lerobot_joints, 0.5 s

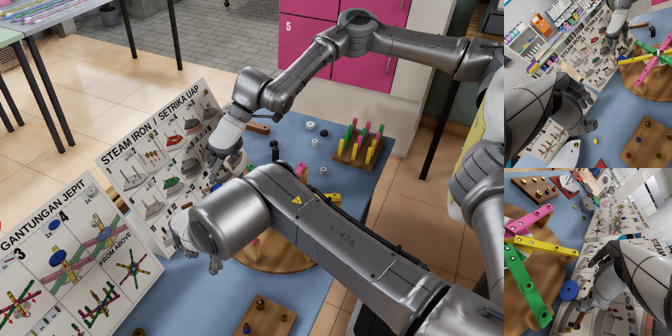R joints 96 20 -85 83 87 -41 -2, 662 210 123, 20 -2 -98, 10 99 0, 50, tips 11 5 134, 17 96 136, 6 47 80, -11 43 71. L joints 110 120 -103 119 110 -56 -6, 483 533 244, 0 0 -100, -92 40 0, 32, tips 15 -27 134, 25 -75 135, 7 -75 135, -11 -44 71. Torso joints 626. Base. Camera 205 849 804, 38 -65 -66, -87 -48 -2
{"right_j1.pos": 96.1, "right_j2.pos": 19.7, "right_j3.pos": -84.8, "right_j4.pos": 82.5, "right_j5.pos": 87.4, "right_j6.pos": -41.4, "right_j7.pos": -2.1, "right_grip.pos": 48, "right_thumb_x.pos": 11.1, "right_thumb_y.pos": 5.3, "right_thumb_z.pos": 134.2, "right_index_x.pos": 16.6, "right_index_y.pos": 96.2, "right_index_z.pos": 135.8, "right_middle_x.pos": 6.5, "right_middle_y.pos": 47.2, "right_middle_z.pos": 80.1, "right_ring_x.pos": -10.6, "right_ring_y.pos": 42.9, "right_ring_z.pos": 71.3, "left_j1.pos": 109.9, "left_j2.pos": 119.7, "left_j3.pos": -102.8, "left_j4.pos": 118.9, "left_j5.pos": 109.6, "left_j6.pos": -55.6, "left_j7.pos": -6.3, "left_grip.pos": 31, "left_thumb_x.pos": 14.6, "left_thumb_y.pos": -26.5, "left_thumb_z.pos": 134.2, "left_index_x.pos": 25.3, "left_index_y.pos": -74.8, "left_index_z.pos": 135.1, "left_middle_x.pos": 6.7, "left_middle_y.pos": -75.2, "left_middle_z.pos": 135.4, "left_ring_x.pos": -10.8, "left_ring_y.pos": -43.6, "left_ring_z.pos": 71.4, "t1.pos": 625.7, "forward.pos": 0.0, "left.pos": 0.0, "turn_left.pos": 0.0}

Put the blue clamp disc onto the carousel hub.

{"right_j1.pos": 91.1, "right_j2.pos": 17.5, "right_j3.pos": -86.0, "right_j4.pos": 78.3, "right_j5.pos": 87.9, "right_j6.pos": -37.7, "right_j7.pos": -9.9, "right_grip.pos": 46, "right_thumb_x.pos": 12.0, "right_thumb_y.pos": 6.8, "right_thumb_z.pos": 134.4, "right_index_x.pos": 16.6, "right_index_y.pos": 94.9, "right_index_z.pos": 135.9, "right_middle_x.pos": 6.5, "right_middle_y.pos": 47.2, "right_middle_z.pos": 81.0, "right_ring_x.pos": -10.6, "right_ring_y.pos": 43.9, "right_ring_z.pos": 71.3, "left_j1.pos": 109.9, "left_j2.pos": 119.7, "left_j3.pos": -102.8, "left_j4.pos": 118.9, "left_j5.pos": 109.6, "left_j6.pos": -55.5, "left_j7.pos": -6.3, "left_grip.pos": 31, "left_thumb_x.pos": 14.4, "left_thumb_y.pos": -25.8, "left_thumb_z.pos": 134.2, "left_index_x.pos": 25.3, "left_index_y.pos": -74.0, "left_index_z.pos": 135.1, "left_middle_x.pos": 6.7, "left_middle_y.pos": -75.6, "left_middle_z.pos": 135.4, "left_ring_x.pos": -10.8, "left_ring_y.pos": -43.6, "left_ring_z.pos": 71.5, "t1.pos": 625.9, "forward.pos": 0.0, "left.pos": 0.0, "turn_left.pos": 0.0}
